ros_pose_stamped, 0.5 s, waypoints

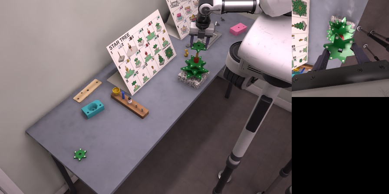R 509 -207 1040, 0 0 -100, -90 -43 0, 62. Base. Camera 113 850 1948, 36 -53 -77, -83 -56 -1
pose: {position: {x: 0.5091, y: -0.2068, z: 1.0401}, orientation: {x: -0.844, y: 0.536, z: 0.000, w: 0.001}}
gripper: {position: 0.0622}
base: {forward: 0.0000, left: 0.0000, turn_left: 0.000}

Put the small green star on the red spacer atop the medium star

pose: {position: {x: 0.5091, y: -0.2070, z: 1.0105}, orientation: {x: -0.844, y: 0.536, z: 0.000, w: 0.001}}
gripper: {position: 0.0527}
base: {forward: 0.0000, left: 0.0001, turn_left: 0.000}
